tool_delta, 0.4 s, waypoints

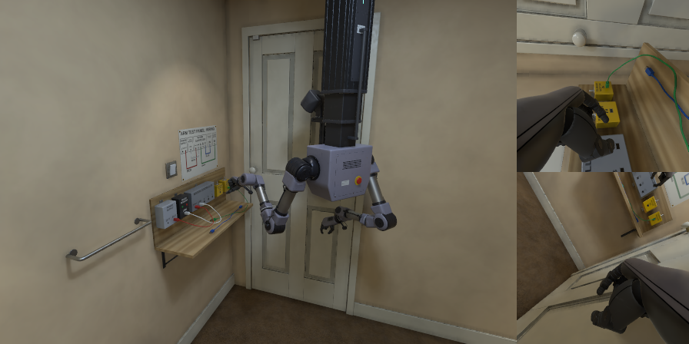R 463 855 1734, -2 90 43, -98 -11 17, 15, tips 14 25 124, 22 67 126, 5 43 74, -11 40 66, -27 38 59. L -194 537 1685, -77 62 18, -9 17 -98, 16, tips 15 -25 124, 22 -68 126, 5 -43 74, -11 -40 66, -27 -38 59. Base. Camera 1532, 0 24 97, 100 0 0

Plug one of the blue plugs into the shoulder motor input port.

R500500500500500500499t500500500i500501500m500500500r500500500l500500500 L548461517540509532501t500501500i500500500m500500499r500500499l500500500 B500500500
